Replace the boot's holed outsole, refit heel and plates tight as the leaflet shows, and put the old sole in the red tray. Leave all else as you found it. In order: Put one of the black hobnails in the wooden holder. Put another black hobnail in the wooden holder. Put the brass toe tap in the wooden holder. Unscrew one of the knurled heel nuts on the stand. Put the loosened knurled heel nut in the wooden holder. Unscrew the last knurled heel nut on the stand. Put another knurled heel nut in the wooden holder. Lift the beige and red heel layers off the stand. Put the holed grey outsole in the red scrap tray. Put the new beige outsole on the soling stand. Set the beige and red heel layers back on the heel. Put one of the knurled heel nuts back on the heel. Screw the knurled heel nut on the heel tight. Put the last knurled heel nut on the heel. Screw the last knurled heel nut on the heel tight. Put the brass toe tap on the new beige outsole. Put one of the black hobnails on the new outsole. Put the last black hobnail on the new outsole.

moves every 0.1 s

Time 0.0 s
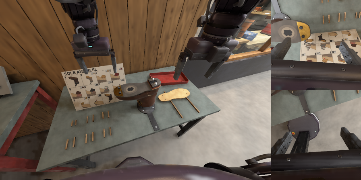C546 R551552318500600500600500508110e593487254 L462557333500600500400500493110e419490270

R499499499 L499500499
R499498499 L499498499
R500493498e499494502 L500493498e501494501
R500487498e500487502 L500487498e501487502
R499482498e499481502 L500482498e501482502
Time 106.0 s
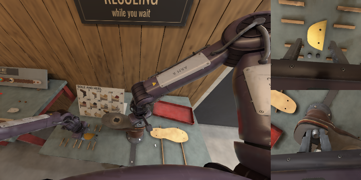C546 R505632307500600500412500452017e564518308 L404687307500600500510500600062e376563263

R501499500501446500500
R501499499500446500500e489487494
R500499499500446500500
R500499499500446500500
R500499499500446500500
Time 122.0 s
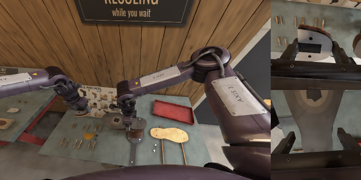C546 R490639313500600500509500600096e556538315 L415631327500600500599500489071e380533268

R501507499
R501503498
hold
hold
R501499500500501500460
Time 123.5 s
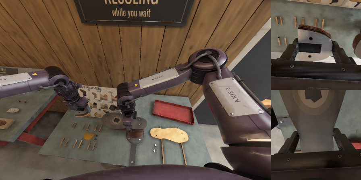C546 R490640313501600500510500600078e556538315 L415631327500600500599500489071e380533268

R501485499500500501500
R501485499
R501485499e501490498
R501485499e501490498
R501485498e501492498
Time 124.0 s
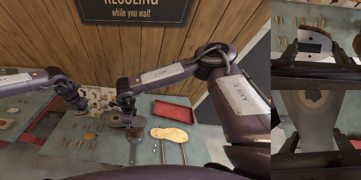C546 R490633313500600500510500600078e557534314 L415632327500600500599500489071e380533268

R501486499
R501491499
R501496499
hold
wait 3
R502499499
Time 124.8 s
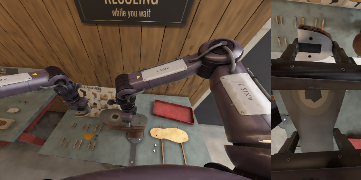C546 R490629313500600500510500600078e558532313 L415632327500600500599500489071e380533268

hold
R502499499
hold
hold
R512499501500501500500
R525498505500502500500
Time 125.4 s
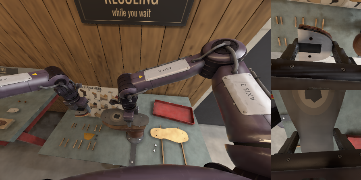C546 R492629314501600500510500599078e560532313 L415632327500600500599500489071e380533268

R537498509500503501500
R545498511500503501500e540498492
R549498511500503500500e541495488
R550498512500504500500
R549498512500504500500
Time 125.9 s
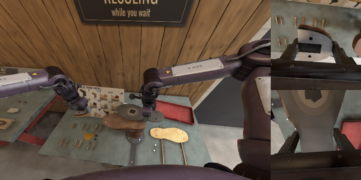C546 R518628321500600500517500598078e583530308 L415631327500600500599500489071e380533268

R549497513500504500500
R550498512500504499500e535500480
R550499512501504500500e532500478
R549501514501504500500
R549505515500504500500
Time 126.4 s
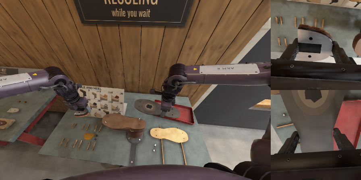C546 R545629329500600500525500597078e603531295 L414632327500600500599500489071e380533268

R548509516500504500500
R546513517500504500500
R543517517e509508492
R540521518e507511495
R537525519e505518499
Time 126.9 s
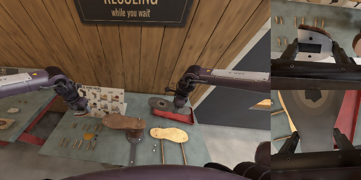C546 R569639340500600499529501596078e612537288 L414631327500600500599500489071e379533268

R535529520e502523503
R532532520e496521508
R529534519
R528534520
R527535520
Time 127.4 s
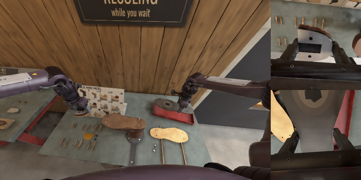C546 R587658351500600499529501596078e610548291 L414631327500600500599500489071e379533268

R524537518e485527515
R521539515e483530514
R514541510e480528514
R506540505e479527513
R500531501e482522510
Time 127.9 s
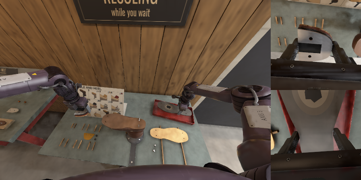C546 R596681357500600499529501596078e601562298 L414631327500600500599500489071e379533268

R498520499
R498509499
hold
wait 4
R499498498
hold
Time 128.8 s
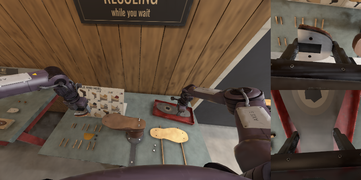C546 R595685358500600500529500596078e599566299 L414631327500600500599500489071e379533268

R499498499
R499498499
hold
hold
R500508498501500501500
R499518498
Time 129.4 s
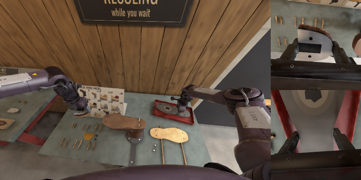C546 R595686358500600500529500596078e598567300 L414631327500600500599500489071e379533268

R499522498
R500520499
R500515498
R499509498500500500518
R500504499
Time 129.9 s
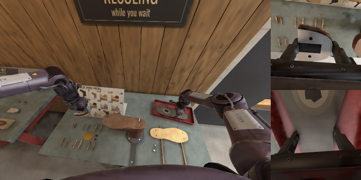C546 R595696357499600500529500596078e592575301 L414631327500600500599500489071e379533268

hold
hold
R500500498
hold
hold
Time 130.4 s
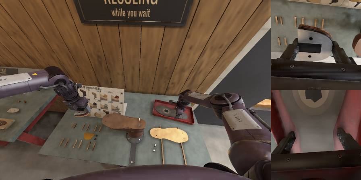C546 R595697358500600500529500596096e592576301 L414631327500600500599500489071e379533268

hold
R500487498
R500474498
R500462498
R498457495500499499500
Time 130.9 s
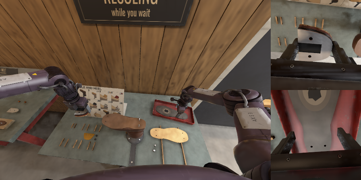C546 R595684357500600501528500596096e598568299 L414631327500600500599500489071e379533268

R495465492500490499500e513474497
R491479489499480500500e506482498
R488488487499469500500e506491495
R487493484500460500500
R486497482500456500500e505495496
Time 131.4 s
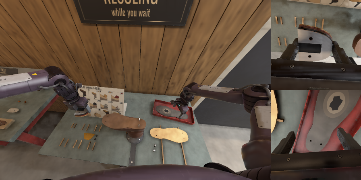C546 R589675351500600500474500597096e606558295 L414631327500600500599500489071e379533268

R484499481500455500500e504498496
R483499480500456500500e504502497
R483499480500456500500e504500496
R483499480499456500500e503500496
R484500480499456500500e503505496
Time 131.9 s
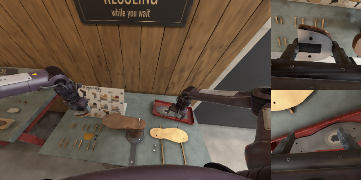C546 R581675342500600500414500551096e609557292 L414631327500600500599500489071e379533268

R484500480500456501500e502503498
R483500480500456501500e501502499
R483499481500456500500e501503498
R483499480500456500500e499500501
R484500481500456500500e499501501
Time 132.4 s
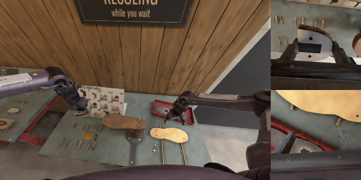C546 R570676330500600500408500461096e611558290 L414632327500600500599500489071e379533268

R483501481500455500500e499503501
R482502479500455500500
R481504477500456500500e497504503
R477507473500458501500e495508504
R474510470500462500500e492508508
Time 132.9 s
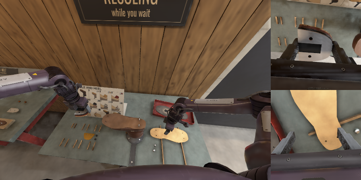C546 R559678317500600500468500405096e610560291 L414631327500600500599500489071e379533268

R479509475500470500500
R486506483500480500500
R493503491500490500500e497506502
hold
hold
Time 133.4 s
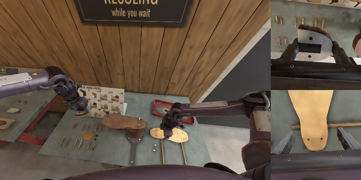C546 R554681311500600500493500400096e608563293 L414631327500600500599500489071e380533268

hold
hold
hold
R501500500
hold
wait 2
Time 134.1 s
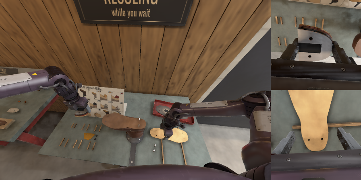C546 R554681311500600500493500400096e608563293 L414631327500600500599500489071e380533268

R508502501
R514506502
R512514501
R506520500499500501500
R502522500
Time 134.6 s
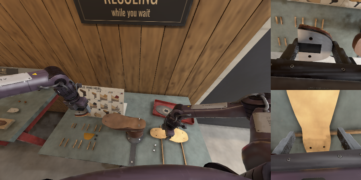C546 R558687312500600499493499400096e608565292 L414631328500600500599500489071e379533268

R500521500
R500516499e495514500
R500510499e498512497
R501504499
hold
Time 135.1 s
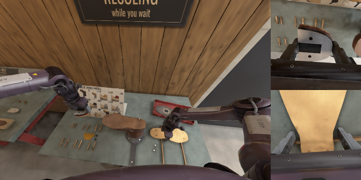C546 R558695312500600499493499400096e606571292 L414632327500600500599500489071e380533268

hold
R500499499501500500460
R500499499501500500460
R500500499500500500460
hold
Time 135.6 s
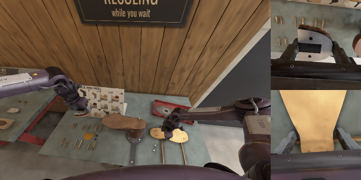C546 R558695313500600500493500400084e606571292 L414632327500600500599500489071e380533268

R500499499500500500460
R501499499500500500490
R501498499500500500490
R500492499500500500490
R500485499
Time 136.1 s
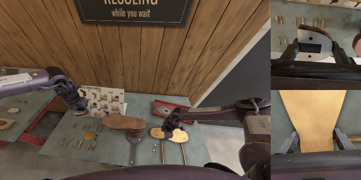C546 R558695312499600500493500400079e607570291 L414632327500600500599500489071e380533268

R500480499
R501478499
R500481500
R500486499
R501493499
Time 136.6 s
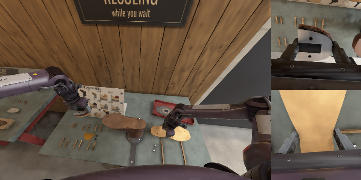C546 R558684313499600500493500400079e610565289 L414632327500600500599500489071e380533268

hold
hold
hold
R498486499500510499500
R495472499500520499500
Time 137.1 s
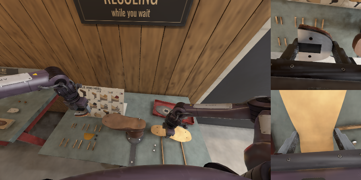C546 R557680312500600500482500402079e611565289 L414632327500600500599500489071e379533268

R492460500500529500500
R491452499500536500500
R490447499500540499500
R489447499500541499500e501484502
R486448500500542500500e497482506
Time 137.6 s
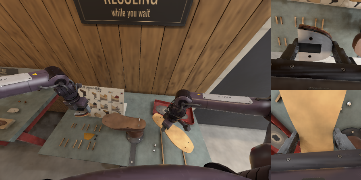C546 R552652313500600500421500438079e615557286 L414631327500600500599500489071e379533268

R482450500499543500500e493477512
R477456499499543500500e484468520 Le502499503
R471462499500544499500e477461525
R466470499499545499500e469460527
R463478500499545500500e463465526
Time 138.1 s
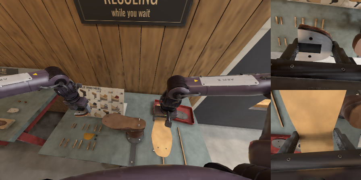C546 R538633313500600500401500510079e605539295 L414632328500600500599500489071e380533268

R459485500500545500500e459477526
R455489500500545500500e457488526
R452493500500545500500e452489524
R450496499500544500500e451495522
R450497499500544501500e452498517
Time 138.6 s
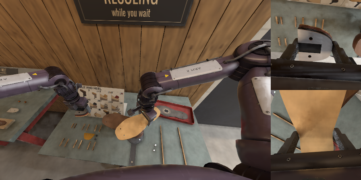C546 R510628313500600500451500587079e581531309 L415632327500600500599500489071e380533268

R452499499500542501500e452496512
R459502500500535501500e458502509
R467504499500527501500
R475506499500521501500
R482506500500515501500
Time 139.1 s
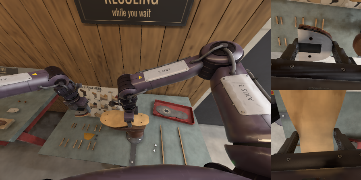C546 R491630314500600500505500600079e560533314 L415631327500600500599500489071e380533268

R491503500500508501500 L502498499
R498500499
R501499498
hold
hold
hold
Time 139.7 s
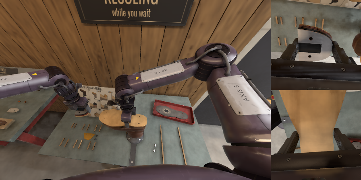C546 R489631314500600500509500600079e558535314 L415631327500600500599500489071e380533268

R502499499
hold
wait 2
R502500499
R501502499501500501500
R501504499
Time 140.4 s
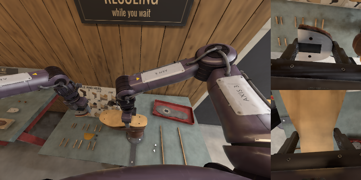C546 R489632314499600500509500600079e558535314 L415631327500600500599500489071e380533268

R501505498
R501504498500500501500
R501504499
R502504499
R502505499
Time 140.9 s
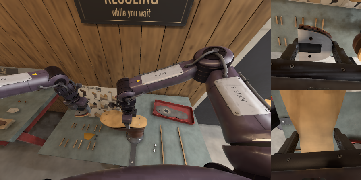C546 R489635313499600500509500600079e558537314 L415631327500600500599500489071e380533268

R501505499
R501504499
R501504498
R501504498
R501504499
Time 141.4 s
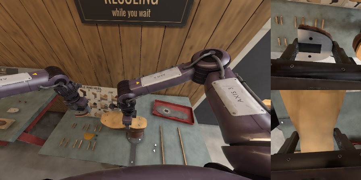C546 R489638313499600500509500600079e558539315 L415631327500600500599500489071e380533268

R501505499
R501505499
R501504499
R501504499
R501504498
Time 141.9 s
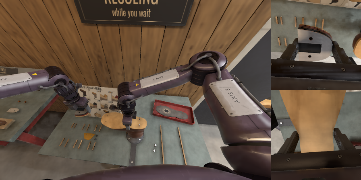C546 R489642313499600500509500600079e557541315 L415631327500600500599500489071e380533268

hold
hold
R501499499
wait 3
R501499499500500500516 L503498498
L513498497
R501497499 L524497495
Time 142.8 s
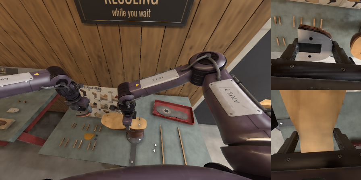C546 R489641313499600500509500600087e557541315 L419631327500600500599500489071e381533269

R502488499 L537496492
R504478499 L546495490
R509471498500499500500 L550494489
R516469499500497500500e515474494 L551494490e522493524
R529478499500493500500e524471491 L552495489e525493525
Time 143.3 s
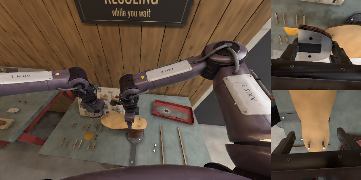C546 R493630313499600501507500600095e562533313 L441629323500600500599500489071e389531279

R542489499500490499500e535481489 L552495489e526496526
R550495498500488499500e543491488 L552495489e530498526
R553498499500488500500e547495485 L551495490e533497524
R554501498499488500500e547498481 L551495490e535498523
R554503498499486499460 L551495490e538499522
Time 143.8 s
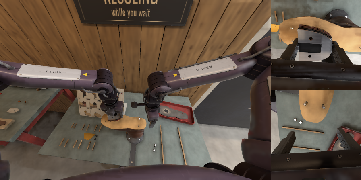C546 R522627313499600500482500598095e586526305 L472627317500600500599500489071e406528293

R552506498500482499460 L550495489e540500520
R551510498501477500460 L549497489e541501518
R551513497500473500500 L545499491e539504515
R550515497500470499460e539521470 L540502493e536505511
R546517498500471499462e536530469 L536505494e534506509
